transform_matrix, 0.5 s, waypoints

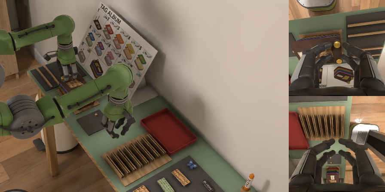R 475 -203 159, 0 0 -100, -100 -7 0, 8, tips 19 -12 146, 18 12 146, -18 12 147, -18 -12 147. L 476 219 82, 0 0 -100, 8 100 0, 24, tips 19 20 147, 18 -20 147, -18 -20 147, -18 20 147. Base. Camera -11 -1001 1239, 43 58 -70, 84 -53 8
right matrix: 0.068 -0.998 0.001 0.475 -0.998 -0.068 0.004 -0.203 -0.004 -0.001 -1.000 0.159; gripper: 0.008; thumb: 0.019 -0.012 0.146; index: 0.018 0.012 0.146; middle: -0.018 0.012 0.147; ring: -0.018 -0.012 0.147
left matrix: -0.997 0.076 0.001 0.476 0.076 0.997 -0.001 0.219 -0.001 -0.001 -1.000 0.082; gripper: 0.024; thumb: 0.019 0.020 0.147; index: 0.018 -0.020 0.147; middle: -0.018 -0.020 0.147; ring: -0.018 0.020 0.147
base: 0.000 0.000 0.000

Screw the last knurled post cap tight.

right matrix: 0.068 -0.998 0.000 0.475 -0.998 -0.068 0.005 -0.203 -0.005 -0.001 -1.000 0.159
left matrix: -0.512 -0.859 -0.001 0.466 -0.859 0.512 0.004 0.236 -0.003 0.003 -1.000 0.082; thumb: 0.019 0.021 0.147
